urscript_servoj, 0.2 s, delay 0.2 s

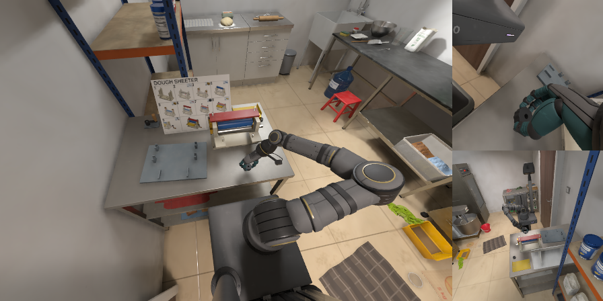R joints 91 69 75 125 -40 54 -82, 345 -33 40, 0 0 -100, 1 100 0, 24, tips 12 19 104, 22 54 105, 4 58 105. Torso joints 582. Base. Head -11 55. Camera 10 144 703, 56 -11 -82, -19 -98 0
servoj([1.5904, 1.2088, 1.3064, 2.1740, -0.6944, 0.9374, -1.4291])
rq_move(180)
set_thumb([0.012, 0.019, 0.104])
set_index([0.022, 0.054, 0.105])
set_middle([0.004, 0.058, 0.105])
set_torso([0.582])
set_base([0.000, 0.000, 0.0000])
set_head([-0.1902, 0.9605])

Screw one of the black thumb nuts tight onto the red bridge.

servoj([1.6087, 1.1939, 1.3523, 2.1792, -0.6717, 0.9604, -1.4084])
rq_move(225)
set_thumb([0.016, 0.044, 0.096])
set_index([0.017, 0.041, 0.101])
set_middle([0.004, 0.047, 0.102])
set_base([0.000, 0.000, -0.0001])
